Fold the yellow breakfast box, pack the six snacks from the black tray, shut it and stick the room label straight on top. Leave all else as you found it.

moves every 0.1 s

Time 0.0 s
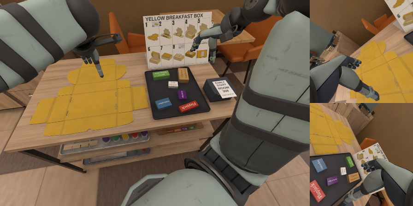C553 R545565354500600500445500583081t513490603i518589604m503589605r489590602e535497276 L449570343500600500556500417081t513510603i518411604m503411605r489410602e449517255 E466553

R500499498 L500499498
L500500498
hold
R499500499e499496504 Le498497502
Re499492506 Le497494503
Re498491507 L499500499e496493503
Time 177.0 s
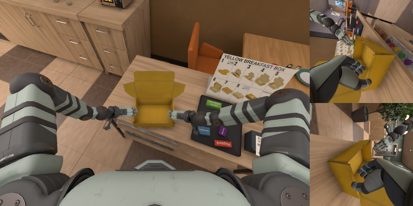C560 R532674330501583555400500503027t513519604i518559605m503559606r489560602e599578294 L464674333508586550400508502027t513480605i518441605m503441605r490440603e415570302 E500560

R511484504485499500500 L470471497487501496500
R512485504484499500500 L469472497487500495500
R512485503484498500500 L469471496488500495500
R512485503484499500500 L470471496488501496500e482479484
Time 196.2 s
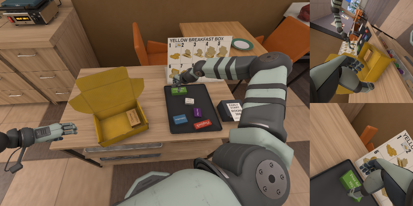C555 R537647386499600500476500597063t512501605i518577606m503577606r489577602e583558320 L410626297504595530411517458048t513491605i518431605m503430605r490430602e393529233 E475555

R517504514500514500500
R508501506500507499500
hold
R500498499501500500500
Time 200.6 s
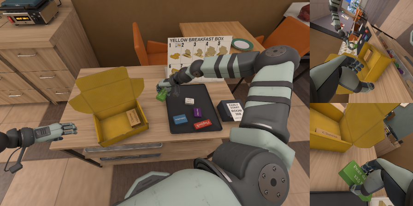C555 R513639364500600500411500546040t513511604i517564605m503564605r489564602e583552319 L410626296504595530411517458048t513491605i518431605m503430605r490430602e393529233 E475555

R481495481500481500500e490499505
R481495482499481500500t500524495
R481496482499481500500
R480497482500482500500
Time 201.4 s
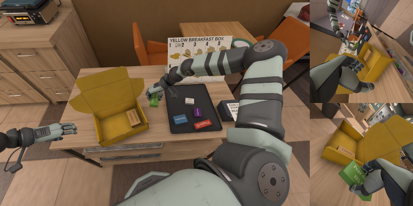C555 R501638353500600500400500510040t513511604i517564605m503564605r489565602e576550322 L410625296504595530411517458048t513491605i518431605m503430605r490430602e393529233 E475555

hold
R490499494500497500500
R472500484500491500500
R459500476500487500500
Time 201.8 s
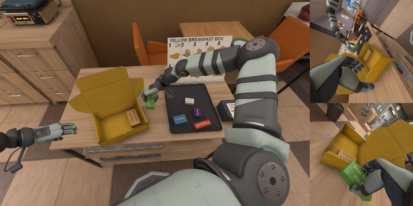C555 R493638349500600500400500501040t513511604i517564605m503564605r489565602e571549324 L410625296504595530411517458048t513491605i518431605m503430605r490430602e392529232 E475555

R456500475500486500500
R457499476501486500500e461503509
R457499476501486500500
R457499476500486500500
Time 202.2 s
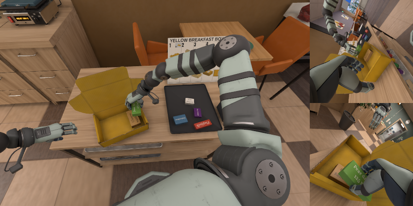C555 R474638339500600500402500479040t513511604i517564605m503564605r489565602e555549327 L410626296504595530411517458048t513491605i518431605m503430605r490430602e393529233 E475555

R457500476500485500500
R459504476500486501500
R463510479500488501500
R474519484500491500500
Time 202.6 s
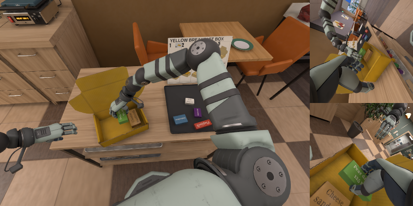C555 R457642329500600500408500460040t513511604i517564605m503564605r489565602e537552327 L410626296504595530411517458048t513491605i518431605m503430605r490430602e393529233 E475555

R489530492
R499537498
R501540500e492533502
R501535501
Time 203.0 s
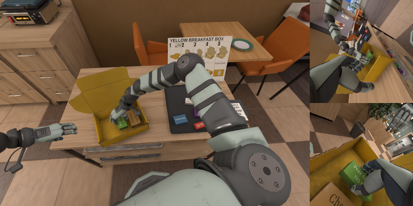C555 R455658328500600500409500459040t513511604i517564605m503564605r489565602e530563328 L410626296504595530411517458048t513491605i518431605m503430605r490430602e393529233 E475555

R500525500
R500513499
hold
R502500499
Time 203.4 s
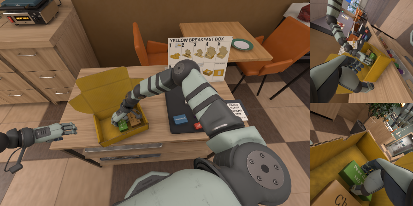C555 R454664328500600500409500459040t513511604i517564605m503564605r489565602e528569327 L410626296504595530411517458048t513491605i518431605m503430605r490430602e393529233 E475555

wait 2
Rt500512498i500493499m500496499r500499500
Rt500499500i500499500m500499500r500499500
Ri500501500m500501500r500501500
hold
Rt500501500i500501500m500501500r500502500
Rt500499500i500501500m500501500r500502500
Rt500496500i500505500m500505500r500505500
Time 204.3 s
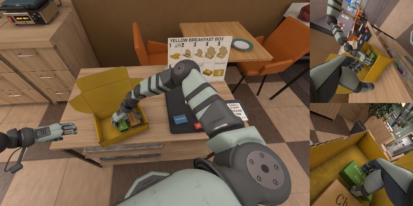C555 R455664328500600500409500459045t512509604i517567605m503566605r489567602e528569327 L410626296504595530411517458048t513491605i518431605m503430605r490430602e393529233 E475555

Rt500495500i500507500m500507500r500506500
Rt500498500i500505500m500505500
Ri500501500m500502500
R501487500
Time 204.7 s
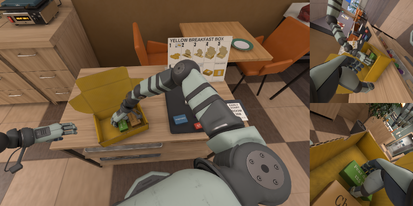C555 R455663328500600500409500459054t512506604i517572605m503572605r489572602e528569327 L410626296504595530411517458048t513491605i518431605m503430605r490430602e393529233 E475555

R500465501
R501450501t500501500
R504447500
R516455501500501500500
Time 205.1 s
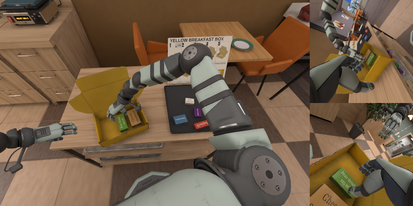C555 R456643329500600500409500459053t512507604i517572605m503572605r489572602e532555327 L410626296504595530411517458048t513491605i518431605m503430605r490430602e393529233 E475555

R533469504500504500500e537479501
R545484507499505500500
R550494507499506501500
R551499507500506500500
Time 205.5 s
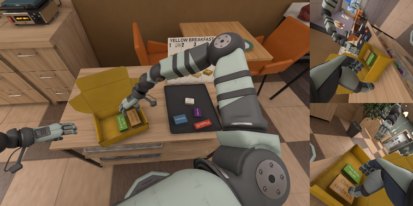C555 R475637332499600500406499467053t512507604i517572605m503572605r489572602e550548327 L410625296504595530411517458048t513491605i518431605m503430605r490430602e393529232 E475555

R551500508500506499500
R551501508500506500500
R552501508500506500500
R553502508500506500500e545503486
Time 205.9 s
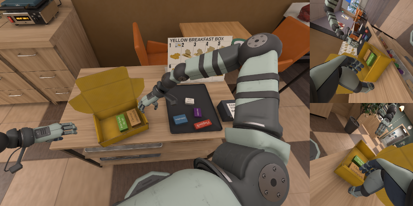C555 R497637336499600500403499475053t512507604i517572605m503572605r489572602e570546323 L410626296504595530411517458048t513491605i518431605m503430605r490430602e393529233 E475555

R553504508500506500500e543507484
R553506507500506499500e540509482
R553507506500506499500
R552508506500507499500
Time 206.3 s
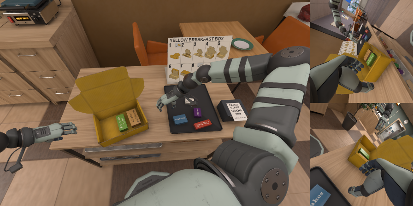C555 R517640339499600500401499483053t512507604i517572605m503572605r489572602e589550315 L410625297504595530411517458048t513491605i518431605m503430605r490430602e393529233 E475555

R553509507500507499500
R552509507500507500500
R551508507500507500500
R551508507500507499500
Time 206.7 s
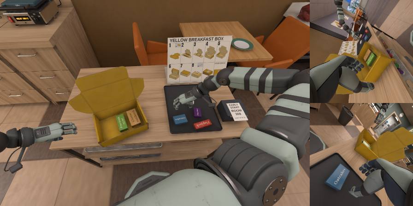C555 R543644343499600500400499496053t512507604i517572605m503572605r489572602e604557303 L410625297504595530411517458048t513491605i518431605m503430605r490430602e392529233 E475555

R550509507500507499500e522529476
R550510507500507499500e520542475
R551510506500507499500e515542478
R541508503500505499500
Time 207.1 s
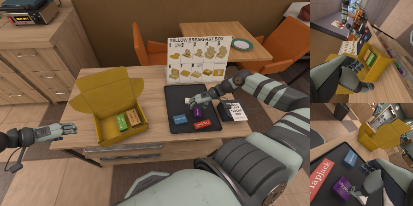C555 R564649346499600500400499506053t512507604i517572605m503572605r489572602e612574292 L410626297504595530411517458048t513491605i518431605m503430605r490430602e392530233 E475555

R520503500
R505499500500501499500
hold
hold
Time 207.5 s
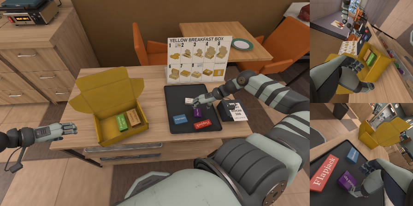C555 R567650346500600500400500507053t512507604i517572605m503572605r489572602e613576291 L410626297504595530411517458048t513491605i518431605m503430605r490430602e393530233 E475555

hold
hold
R499498498
hold
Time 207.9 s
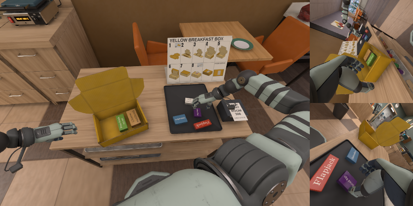C555 R567650346500600500400500507053t512507604i517572605m503572605r489572602e613576291 L410626297504595530411517458048t513491605i518431605m503430605r490430602e392529233 E475555

hold
R500499498
hold
R500500498t500498500i500502500m500502500r500502500
R499506498
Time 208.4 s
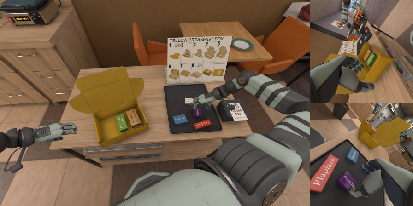C555 R567650346500600500400500507053t512507604i517572605m503573605r489573602e613577290 L410626297504595530411517458048t513491605i518431605m503430605r490430602e392529233 E475555

R497513499
R497518499
R499520499
R501521499
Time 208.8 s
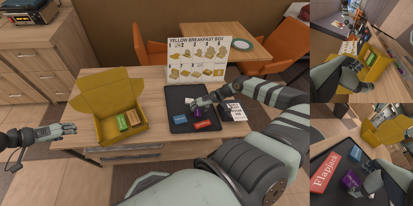C555 R566657346500600500400500507056t512505604i517573605m503574605r489574602e611570295 L410626297504595530411517458048t513491605i518431605m503430605r490430602e392529233 E475555

R501522499
R500514499
hold
hold
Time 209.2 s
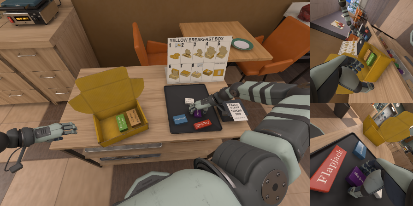C555 R566664346500600499400500507056t512505604i517574605m503574605r489574602e608567300 L410626297504595530411517458048t513491605i518431605m503430605r490430602e392529233 E475555

hold
Rt500502500i500499500m500498500r500498500
Rt500505500i500495500m500495500r500494500
Rt500509500i500492500m500492500r500491500
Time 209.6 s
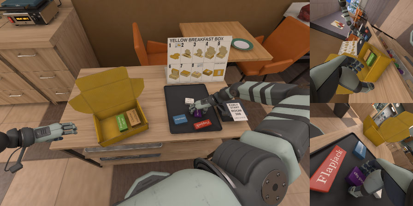C555 R566664346500600500400500507050t512508605i517571605m503571605r489570602e608567300 L410626297504595530411517458048t513491605i518431605m503430605r490430602e392529233 E475555

R500499499t500511500i500490500m500490500r500490500
Rt500502500i500499500m500499500r500495500
Rt501509499i500496500m500498500r500496500
Rt501518497i500491499m500496499r501498500
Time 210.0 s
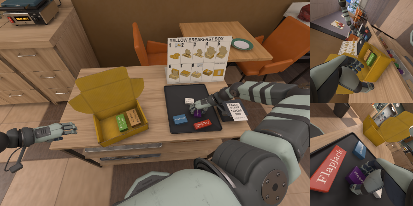C555 R566664346500600500400500507039t513514605i517565606m503566605r489564602e608567300 L410626297504595530411517458048t513491605i518431605m503430605r490430602e392529233 E475555

Rt502522495i500488498m500494499r501497500
R500497499m500495498r501496499
R500485498t501523494i500485497m500492498
R499472497t500522494
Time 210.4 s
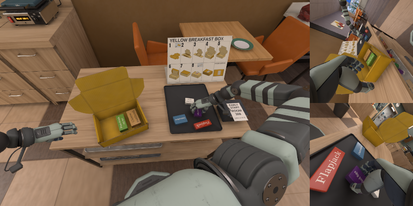C555 R566660346500600500400500507037t514515604i518565605m503565605r490564602e609567298 L410626297504595530411517458048t513491605i518431605m503430605r490430602e393529233 E475555

R493460496500499500500e514527476
R485455495500498500500
R472464496500496500500
R456476498500493500500
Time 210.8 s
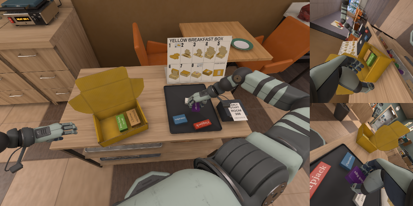C555 R556644346500600501400500503036t514515604i518564605m503564605r490564602e612573293 L409626297504595530411517458048t513491605i518431605m503430605r490430602e392530233 E475555

R448486497499492499500
R445491496499493500500
R445494495500493501500
R446494495500492501500
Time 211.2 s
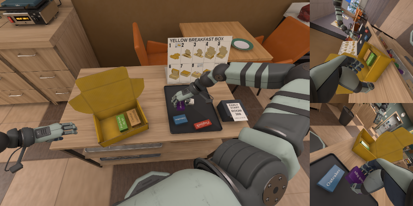C555 R534641344501600500400501491036t514515604i518564605m503564605r490564602e601555306 L410626297504595530411517458048t513491605i518431605m503430605r490430602e393529233 E475555

R446494496500492501500
R447494496500492501500
R446494496500492501500
R449495497500493501500e462497521
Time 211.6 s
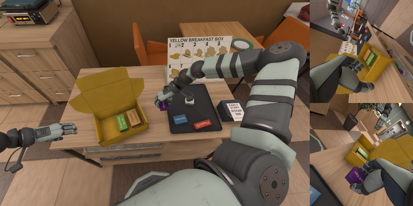C555 R510638343500600500402500479036t514515604i518564605m503564605r490564602e583549318 L410626297504595530411517458048t513491605i518431605m503430605r490430602e393529233 E475555

R468497497500496501500
hold
hold
hold
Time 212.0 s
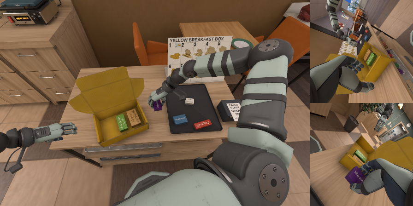C555 R505638343500600499403500477036t514515604i518564605m503564605r490564602e578549321 L410625296504595530411517458048t513491605i518431605m503430605r490430602e393529233 E475555

hold
hold
R500500500
R500500500
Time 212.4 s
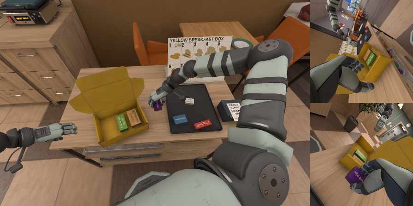C555 R505638343500600499403500477036t514515604i518564605m503564605r490564602e578549321 L410626297504595530411517458048t513491605i518431605m503430605r490430602e393529233 E475555

hold
hold
R479499496501498500500t499523494m501493499r500497500
R458499493501496500500
R448500489500496500500
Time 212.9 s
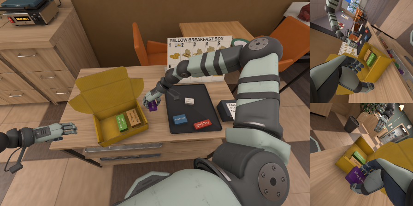C555 R496638342500600500403500474037t513515604i518564605m504564605r490564602e570549324 L410625297504595530411517458048t513491605i518431605m503430605r490430602e392529233 E475555

R447500487500496500500
R449499487500496500500
R450499488500496500500e456506506
R450499488500496500500e456509504
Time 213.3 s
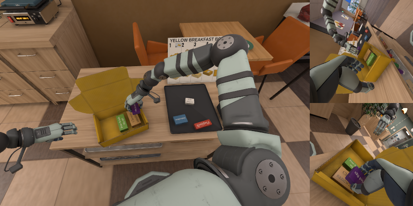C555 R473638337500600500405500468037t512515604i518564605m504565605r490564602e551550328 L410626296504595530411517458048t513491605i518431605m503430605r490430602e393529233 E475555

R450499487500495501500
R449499487500495501500
R449500487501496501500
R451504487501496500500
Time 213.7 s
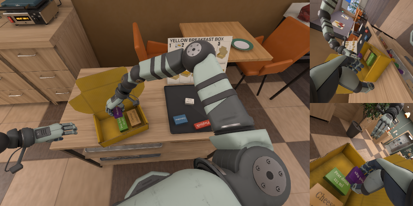C555 R451639332500600500408500462037t512515604i518564605m504565605r490564602e531553326 L410626296504595530411517458048t513491605i518431605m503430605r490430602e393529233 E475555

R455510489500497500500
R471524493500498501500
R489537497t502523494i499486497r500496499
R500543500
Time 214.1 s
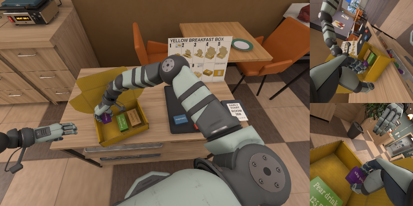C555 R437649329500600499409500459037t512515604i518564605m504565605r490564602e517563323 L410626297504595530411517458048t513491605i518431605m503430605r490430602e394529233 E475555

R503542501
R502534501
R501523500
R501510499
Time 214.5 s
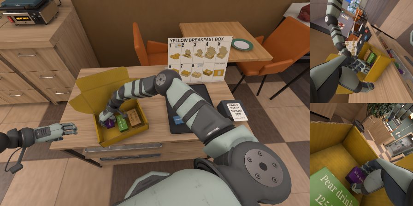C555 R437664329500600500409500459036t513515604i518564605m504564605r489564602e513575321 L410626296504595530411517458048t513491605i518431605m503430605r490430602e393529233 E475555

R501502499
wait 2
Rt500518496i500490498m500495499r500498500
R502501499t500506500i500497500m500498500r500499500
Rt500499500i500501500m500501500r500501500
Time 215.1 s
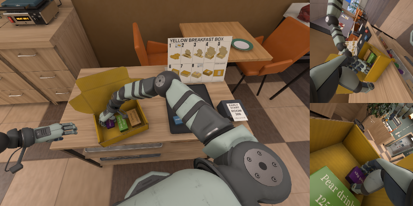C555 R437664329499600500409499459037t513514604i518564605m504564605r489564602e513575321 L410626297504595530411517458048t513491605i518431605m503430605r490430602e393530233 E475555

hold
Ri500501500m500501500r500501500
Rt500500499i500501500m500501500r500502500
Rt500498500i500503500m500503500r500503500
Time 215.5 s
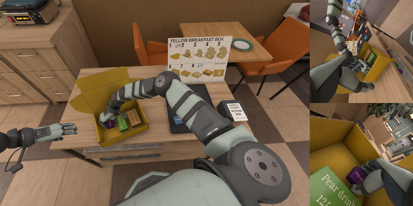C555 R437665329500600500409500459041t513512604i518566605m504566605r489566602e513575321 L410626296504595530411517458048t513491605i518431605m503430605r490430602e393529233 E475555

Rt500494500i500506500m500505500r500505500
Rt500495500i500504500
Rt500497500i500501500m500502500
R501495500t499499500
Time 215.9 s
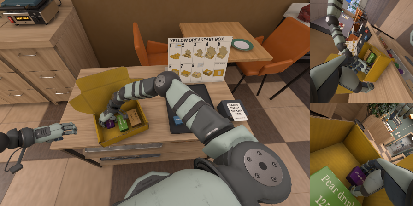C555 R437665329500600500409500459049t513508604i518570605m504570605r489570602e513575321 L410626296504595530411517458048t513491605i518431605m503430605r490430602e393529233 E475555

R501475500e505486504
R502454500e510470506 Le500502502
R504446500t500501500e512464505
R508449501500499499500
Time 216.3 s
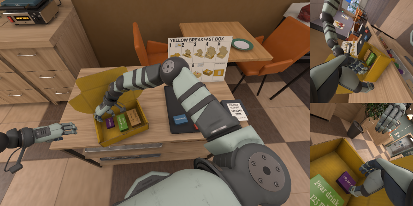C555 R438646329499600500409500459049t512508604i518570605m504570605r489570602e517563323 L410625296504595530411517458048t513491605i518431605m503430605r490430602e393529233 E475555

R523462506500496499500
R540476512500493500500
R550489516499492500500
R553496517499492500500
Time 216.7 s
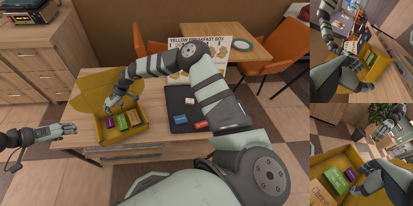C555 R455637335500600500413500450049t512508604i518570605m504570605r489570602e530552326 L410625297504595530411517458048t513491605i518431605m503430605r490430602e393529233 E475555

R552500516500492500500
R550501516500491500500
R549501517500491500500e526499503
R550501517500492500500e525500502
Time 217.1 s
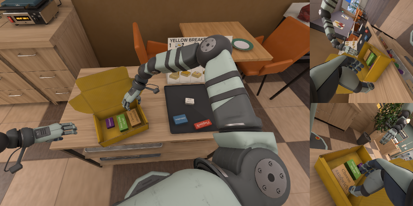C555 R477637343499600500421500439049t512508604i518570605m504570605r489570602e543550328 L410626296504595530411517458048t513491605i518431605m503430605r490430602e393529233 E475555

R552500517500492500500e523497500
R553500517500491499500e519497499
R552500517500490499500
R552502517500490500500
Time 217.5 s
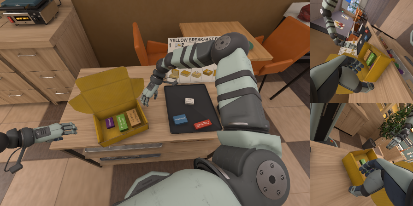C555 R496638349500600500429500430049t512508604i518570605m504570605r489570602e553548327 L410626296504595530411517458048t513491605i518431605m503430605r490430602e393529233 E475555

R552505517500488500500
R552508516500486499500
R551510514500485499500
R551510513500485500500
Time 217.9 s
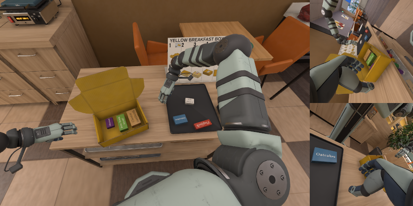C555 R522642357499600500447499415049t512508604i518570605m504570605r489570602e555549327 L410626296504595530411517458048t513491605i518431605m503430605r490430602e393529233 E475555

R551510513500485500500
R550510513500485499500
R550510514500485499500
R550509514501485500500
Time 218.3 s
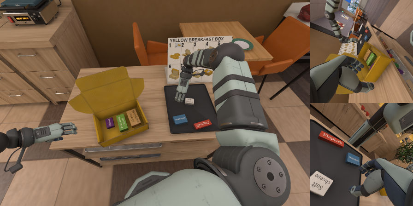C555 R541646363500600499465499406049t512508604i518570605m504570605r489570602e555556329 L410626296504595530411517458048t513491605i518431605m503430605r490430602e393529233 E475555

R550509514501485500500e510533503
R547509513500486500500e514542502
R532506507500491499500e510532501
hold
